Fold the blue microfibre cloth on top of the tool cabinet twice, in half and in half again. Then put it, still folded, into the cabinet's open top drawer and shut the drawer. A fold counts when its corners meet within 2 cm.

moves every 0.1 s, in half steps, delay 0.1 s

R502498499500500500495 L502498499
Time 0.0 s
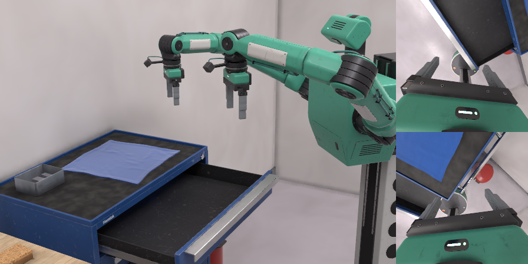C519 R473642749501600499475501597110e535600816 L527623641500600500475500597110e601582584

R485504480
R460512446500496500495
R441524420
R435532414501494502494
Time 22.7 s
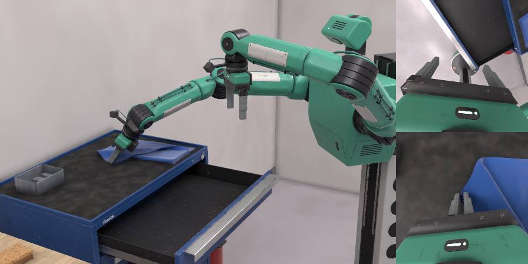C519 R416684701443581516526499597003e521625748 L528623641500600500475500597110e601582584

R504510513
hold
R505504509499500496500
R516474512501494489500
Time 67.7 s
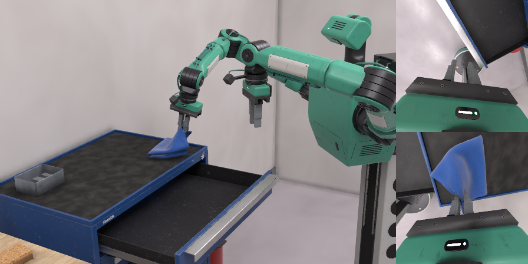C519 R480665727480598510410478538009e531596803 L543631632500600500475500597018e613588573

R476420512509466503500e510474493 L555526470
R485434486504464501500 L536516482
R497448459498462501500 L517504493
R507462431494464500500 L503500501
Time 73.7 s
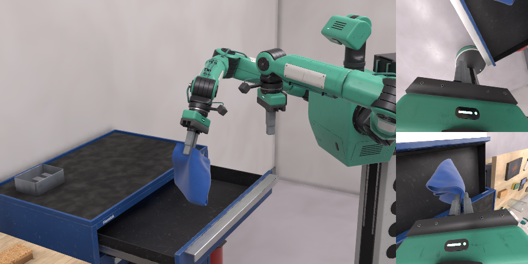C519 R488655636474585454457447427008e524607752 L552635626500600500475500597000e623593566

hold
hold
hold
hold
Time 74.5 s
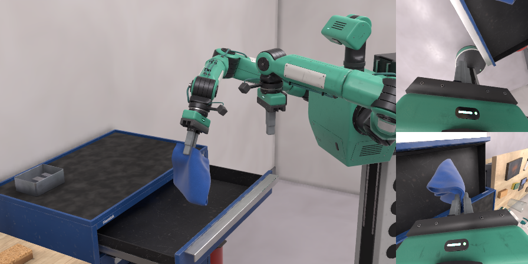C519 R488655636474585454457447427008e524607752 L552635626500600500475500597000e623593566

hold
hold
R503530503495498504500
R503564501492498507500e488528510
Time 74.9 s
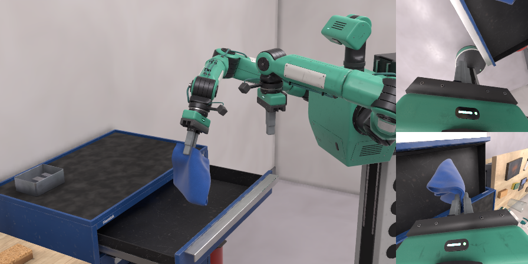C519 R488655636474585454457447427008e524607752 L552635626500600500475500597000e623593566

R503584503491500505500
R506580505491500505500
R513580515
R519574527e490528520
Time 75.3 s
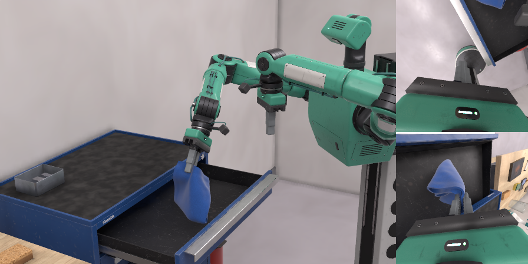C519 R489672637471581450459442430008e522613754 L552635626500600500475500597000e623593566

R525564538e492518528
R528552548e492514534
R532544553e492512542
R530536555e493510544
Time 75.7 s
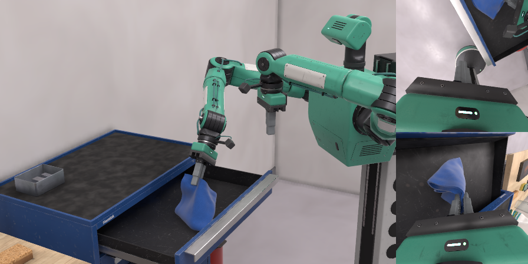C519 R493685644470581449459441430008e520617760 L552635626500600500475500597000e623593566

R533532557e496508545
R531526551
R521514533
R509502514
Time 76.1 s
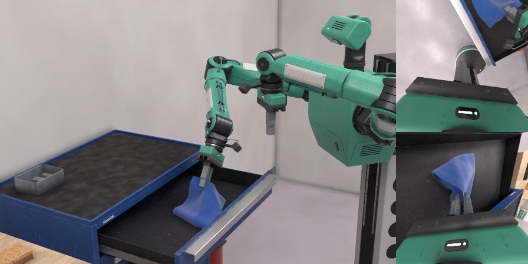C519 R500692655470581449459441430008e519618770 L552635627500600500474500597000e623593566

hold
hold
hold
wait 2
R501498502
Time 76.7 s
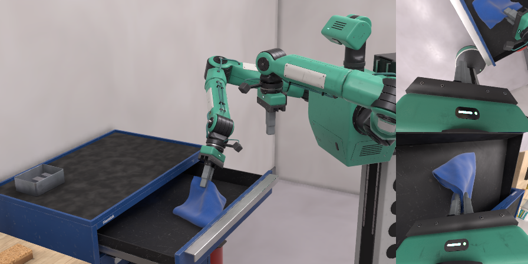C519 R500692656471581450459442430008e519618771 L552635627500600500475500597000e623593566

R499500504
R488504514502504499500
R476508524504508499500
R472512532505512496500
R474514536507512496500
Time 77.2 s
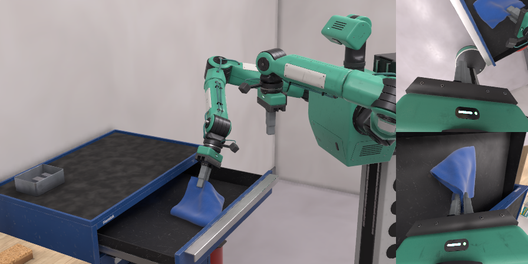C519 R496694658470582452456443430008e519618772 L552635626500600500475500597000e623593566

R478516536507512496500
R484520536507514496500
R494524535507512496500e499502504
R502526533505510496500
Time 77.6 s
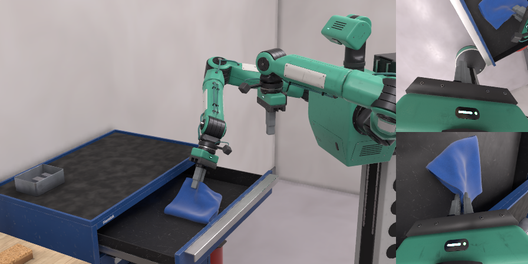C519 R492698666469586459448449432008e518620775 L552635627500600500475500597000e623593566

R507526529505508496500
R511528528
R512526525503502497500
R513524521
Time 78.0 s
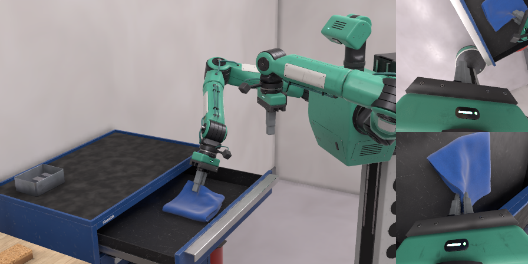C519 R494704671469588463444452433008e518620777 L552635626500600500475500597000e623593566

R509514514501502497500
R504506507
hold
hold
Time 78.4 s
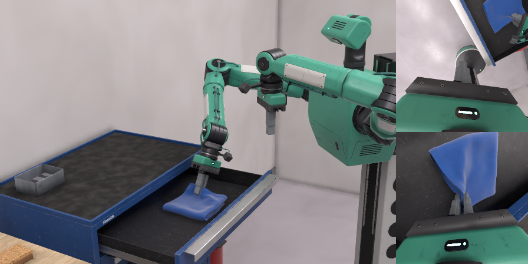C519 R495707673470588464443453433008e518622778 L552635627500600500474500597000e623593566

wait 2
R503500501500500500512
hold
R503498503500500500526
hold
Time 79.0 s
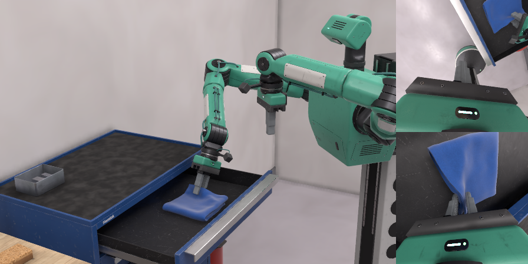C519 R495707673470588464443453433030e518622778 L552635627500600500475500597000e623593566

R504492505500500500509
R504486507
R508476512
R517454520e507470523
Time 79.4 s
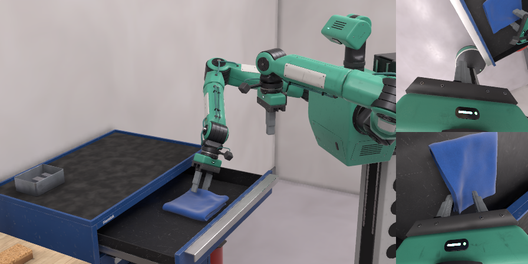C519 R495705674470588464443453432050e518622779 L552635627500600500475500597000e623593566

R524430530501500497500e512454532
R530414543508500493500e517446539
R533410552515500487500e520444536
R533408559518498484500e522446537
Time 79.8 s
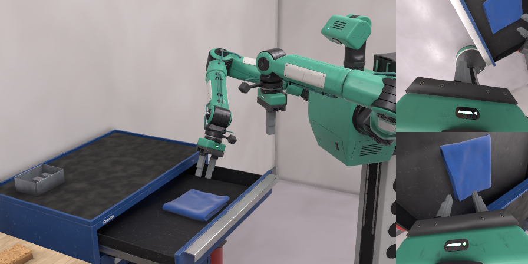C519 R500691681472590467442457431050e521613785 L552635627500600500475500597000e623593566

R530408562517498482500e523452539
R528414569517500482500e524458543
R527416573517500482500
R527420579520500483500
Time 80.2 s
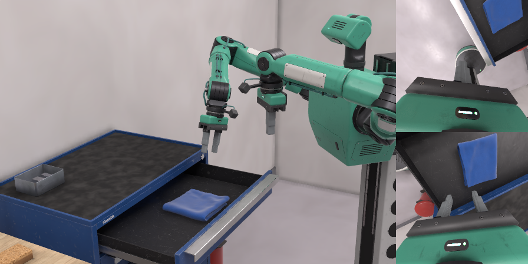C519 R506673694484596478438473427050e526602794 L552635627500600500475500597000e623593566

R526426576518500484500
R516454551512500490500
R507482521
hold
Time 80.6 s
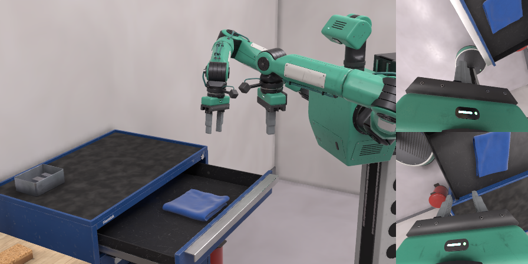C519 R511661706492599487436485425050e531597803 L552635627500600500475500597000e623593566

R502500499501500497500
R503498501
hold
L503504503
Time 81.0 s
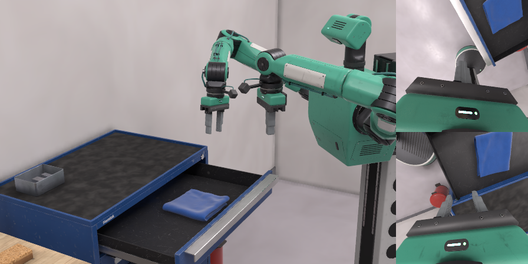C519 R510661706494599488436487424050e531597803 L552635627500600500475500597000e623593566

L501540502501500504500
L500580500504500507500e505536482
L500602500505500509500e508542479
L498604501506500511500e507548477
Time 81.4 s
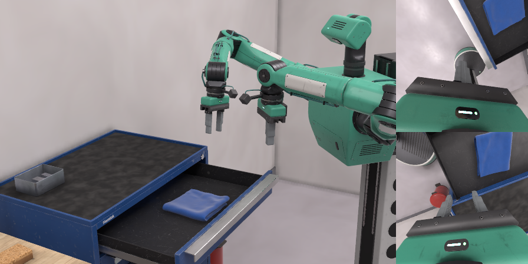C519 R510661706494599488436487424050e531597803 L552646627497600502475497597000e623597564

L499604503506500511500e505550477
L499602503506500511500e506548479
L499602503506500511500e501546485
L497602503506500511500e501546485
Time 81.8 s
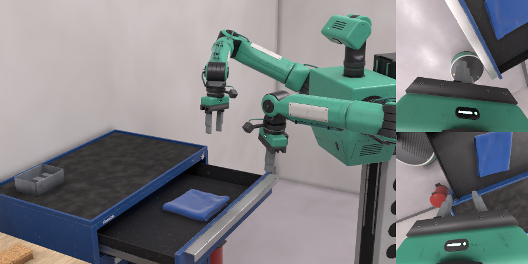C519 R510661706494599488436487424050e531597803 L551668627489599506475491596000e625606560

L497602503506500511500e496546489
L497602503506500511500e495542491
Re501494496 L495594506
L490582507
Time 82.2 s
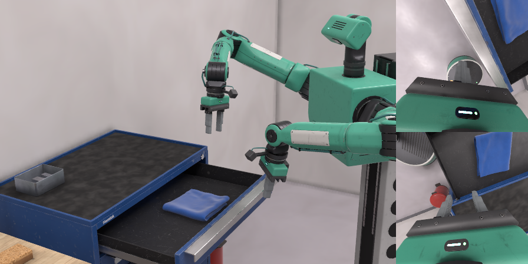C519 R510661706494599488436487424050e531597803 L550690627483598510476486596000e624615557

L474552517
L458524526
L441504538
L430498543
